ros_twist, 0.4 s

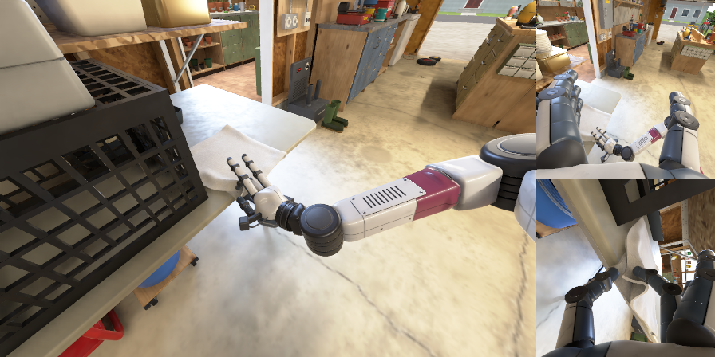R 655 25 756, 69 65 -31, 41 0 91, 19, tips 0 -19 144, 23 97 134, 0 18 146, -23 96 135. L 477 -59 1360, 89 -41 -21, -42 -91 0, 126, tips 0 76 145, 23 -74 147, 0 -74 147, -23 -74 147. Head -7 46. Camera 347 -10 1125, 69 -9 -72, -12 -99 0

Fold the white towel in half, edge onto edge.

right_twist: {linear: {x: -0.001, y: 0.000, z: 0.001}, angular: {x: 0.00, y: 0.00, z: 0.00}}
right_gripper: {position: 0.031}
right_thumb: {thumb_x: 0.000, thumb_y: 0.009, thumb_z: 0.001}
right_index: {index_x: 0.000, index_y: 0.000, index_z: 0.000}
right_middle: {middle_x: 0.000, middle_y: -0.010, middle_z: -0.001}
right_ring: {ring_x: 0.000, ring_y: 0.005, ring_z: -0.005}
left_twist: {linear: {x: 0.000, y: 0.000, z: 0.000}, angular: {x: 0.00, y: 0.00, z: 0.00}}
left_gripper: {position: 0.126}
left_thumb: {thumb_x: 0.000, thumb_y: 0.000, thumb_z: 0.000}
left_index: {index_x: 0.000, index_y: 0.000, index_z: 0.000}
left_middle: {middle_x: 0.000, middle_y: 0.000, middle_z: 0.000}
left_ring: {ring_x: 0.000, ring_y: 0.000, ring_z: 0.000}
head: {pan: 0.00, tilt: 0.00}
